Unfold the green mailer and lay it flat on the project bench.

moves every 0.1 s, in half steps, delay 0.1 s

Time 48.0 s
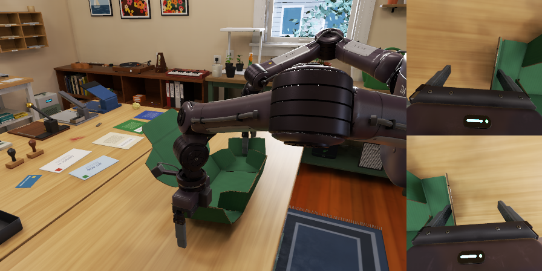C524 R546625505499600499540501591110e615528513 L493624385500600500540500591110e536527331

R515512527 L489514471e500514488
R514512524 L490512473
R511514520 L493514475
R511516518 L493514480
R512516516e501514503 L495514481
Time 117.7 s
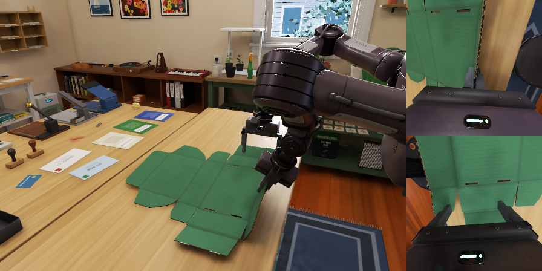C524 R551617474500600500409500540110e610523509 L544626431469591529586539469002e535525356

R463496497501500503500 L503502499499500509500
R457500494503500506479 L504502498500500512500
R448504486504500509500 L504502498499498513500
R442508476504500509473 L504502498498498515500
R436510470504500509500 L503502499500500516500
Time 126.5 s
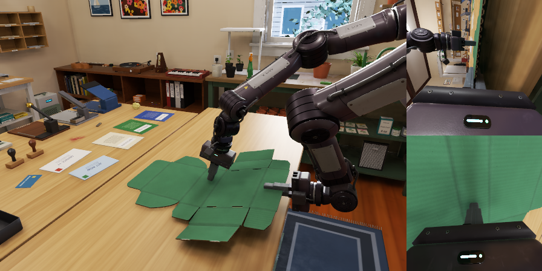C524 R505634461476597511412474539000e583526468 L546624431409514540512599494002e556548380

R500508500 L503526499495500488500
R500508500 L503520499496500491500
L501514498497500494500
R500506500
L498506499
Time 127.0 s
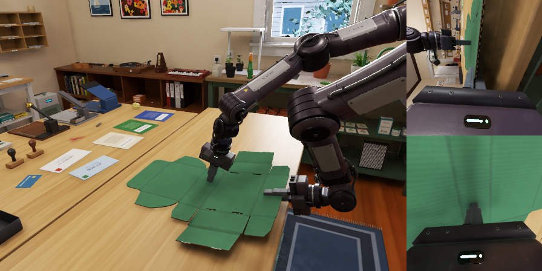C524 R505636461476597511412474539000e583528466 L547630431411524539522597490002e556547381

hold
R503506499
hold
hold
hold
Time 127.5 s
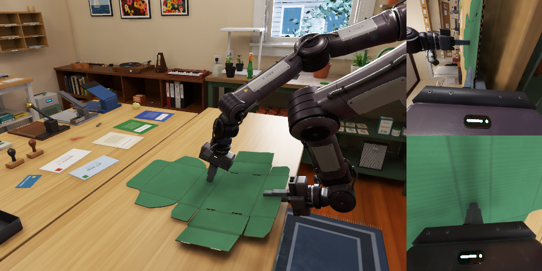C524 R505636461476597511412474539000e583528466 L547630431411524539522597490002e556547381

hold
hold
hold
L498502499
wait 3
L499502502500498500515
hold
L500502500
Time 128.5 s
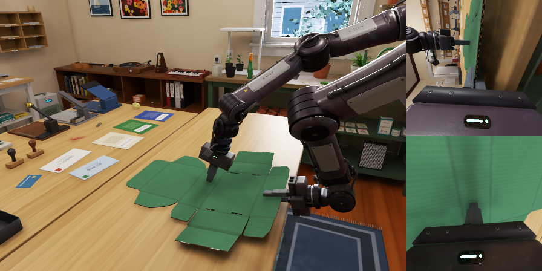C524 R504636461476596511412474539000e583528466 L547630431411524539522597490002e556547381

hold
hold
hold
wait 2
L505502499
L512502495
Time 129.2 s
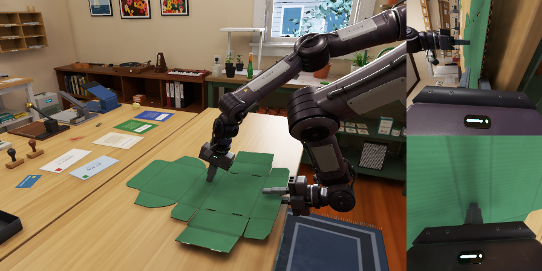C524 R504636461476596511412474539000e583528466 L546630431411524539522597490018e556547381

L519502490
L525502489
L532502488
L538502487
L540502484
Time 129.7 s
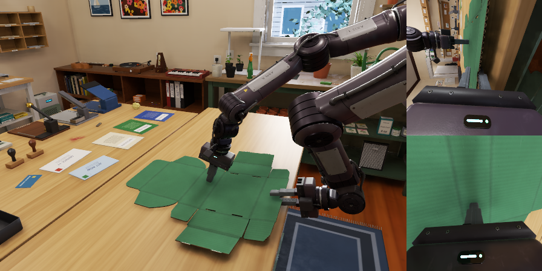C524 R504636461476596511412474539000e583528466 L553630428411524539522597490018e557550379

L541502482
L538502483
L534502485
L528502488
L521500491
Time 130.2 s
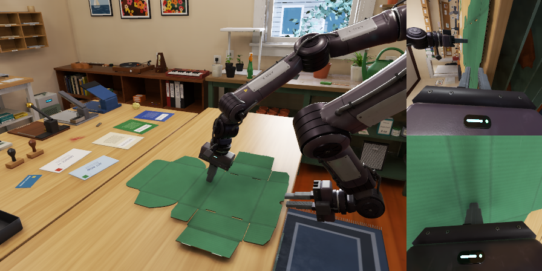C524 R504636461476596511412474539000e583528466 L562630424411525539523597490017e560554376

L512500495
L506502497
hold
hold
hold
R505490499500500500514 L501492498498500499505
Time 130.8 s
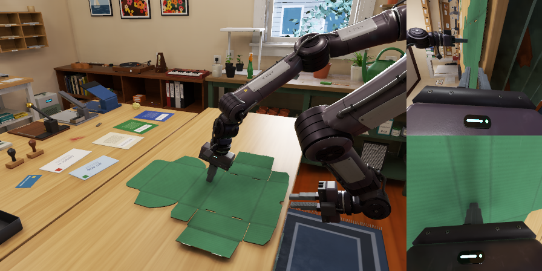C524 R504636461476596511412474539000e583528466 L565630423411525539522597490017e560555375

R507470500500500500512 L502482497498500496500
R508454502 L501474494497500494500
R512448503500500500521 L502472492498502492509
R518446506 L503468488496500491500
R521444508500500500517 L502464485494500490507
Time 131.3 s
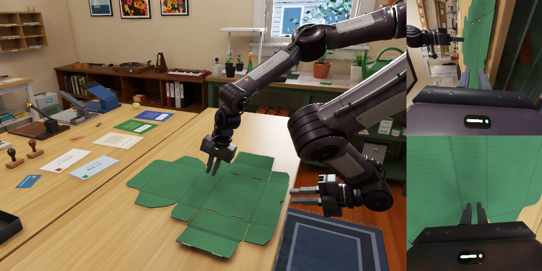C524 R506627462476596511412474539012e583521474 L565624422413530539527596488026e556553372

R529440514 L497460482495500488500
R536438518500500500527 L492458482495500485508
R548436525 L490456478495500485500
R559436534498500499511 L488454472493500484508
R569438540 L487456470493500484500
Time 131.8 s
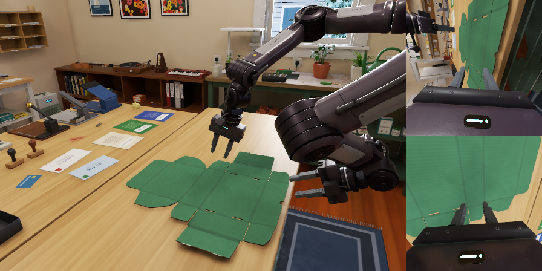C524 R514610466475596511412473539039e588507490 L563613417417543536539590483041e546547359

R575446546501500498508 L487456467493500484508
R579454550501500498500e565456563 L484460463493500484500
R580460553500500500506 L480466463494500487505
R576470553 L482472464495500488500
R571480550499500497504 L485474466495500488504
